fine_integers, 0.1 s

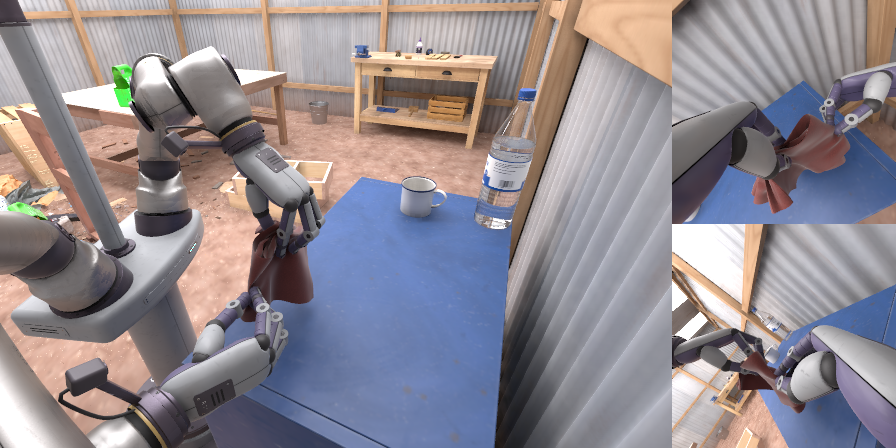R 492 -343 126, -19 98 -4, 98 18 -3, 0, tips 17 50 134, 23 62 139, 5 59 138, -14 74 134. L 516 -252 156, -6 -3 -100, -94 34 5, 1, tips 13 -47 136, 23 -58 139, 5 -71 138, -14 -77 134. Camera 658 -655 463, -11 83 -54, 99 12 -2
49231,-34267,12641,-11106,-13050,-10351,0,1721,5022,13408,2335,6196,13870,550,5946,13765,-1386,7427,13409,51644,-25193,15572,17659,-25165,-181,61,1274,-4724,13560,2297,-5813,13902,550,-7057,13754,-1409,-7675,13375

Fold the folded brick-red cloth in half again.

49225,-34332,12635,-11099,-13052,-10357,0,2093,7409,12204,2141,4060,12948,550,5036,13255,-1425,7436,13412,51658,-25157,15591,17657,-25174,-183,0,2128,-7791,12006,2078,-3286,12735,550,-7000,13764,-1458,-7900,13335
